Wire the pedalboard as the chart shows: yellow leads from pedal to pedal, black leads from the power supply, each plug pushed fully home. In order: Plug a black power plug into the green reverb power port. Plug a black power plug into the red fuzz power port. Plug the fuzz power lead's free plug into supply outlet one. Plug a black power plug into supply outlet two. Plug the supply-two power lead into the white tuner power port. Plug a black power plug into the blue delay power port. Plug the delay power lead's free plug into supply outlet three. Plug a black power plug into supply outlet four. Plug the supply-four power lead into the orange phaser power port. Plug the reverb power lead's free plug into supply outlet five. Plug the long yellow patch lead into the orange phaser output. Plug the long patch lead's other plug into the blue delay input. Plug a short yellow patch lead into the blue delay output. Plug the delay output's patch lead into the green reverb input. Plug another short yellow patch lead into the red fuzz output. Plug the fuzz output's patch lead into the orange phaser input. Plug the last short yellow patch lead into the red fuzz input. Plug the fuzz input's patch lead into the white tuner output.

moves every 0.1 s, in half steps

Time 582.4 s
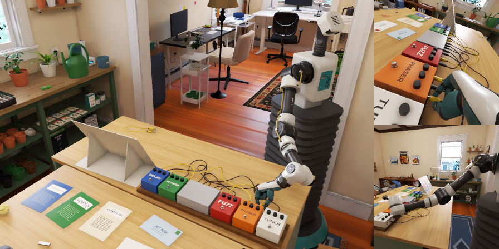C528 R583750521483594470418503556000t509537623i516558625m506545563r489543556l478541551e623702601

R497504489
R495504488
R495504488
R495504488
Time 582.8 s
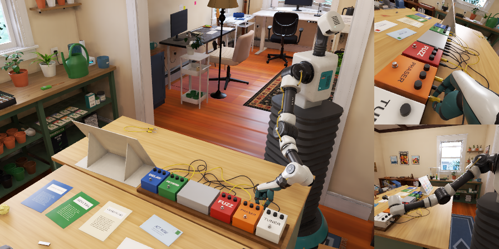C528 R583750520483594470418503557000t508537623i516558625m506545563r489543556l478541551e624701600

R496504486
R496504486
R496504486
R496502486
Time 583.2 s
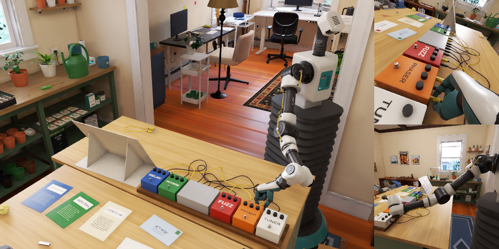C528 R582750519483594470418503557000t508537623i516558625m506545563r489543556l478541551e624700599

hold
hold
hold
R498504493t510524490i505473487l500501499
R499504496t509517494i504481492m500500499
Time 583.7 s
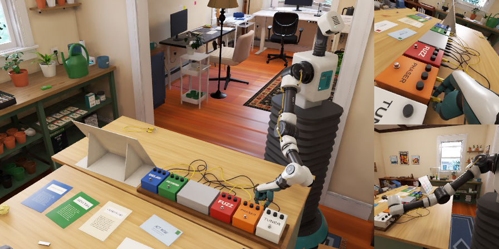C528 R582750519483594470418503556000t508537623i516558625m506545563r489543556l478542551e624700599

R502504499t508512496i502485494
R502502501t507509498i501488496
R503502503t506506499i499491497
R505504506t506505499i501493498
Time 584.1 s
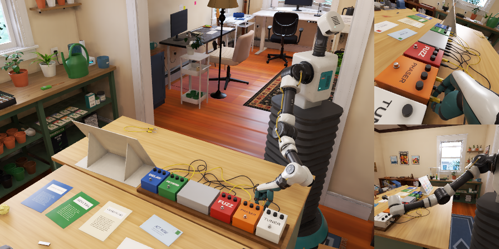C528 R582750520483594469417503556002t510535623i517558625m506545562r489543556l478542550e623702600

R506504508t505505499i500495498m500500501l500499501
R507504511t503504499m500500502r500500501l501499501
R507504511t502503499i500496499m500499503r500500502l501499502
R508502509t499503499m500499503r500499503l501499502
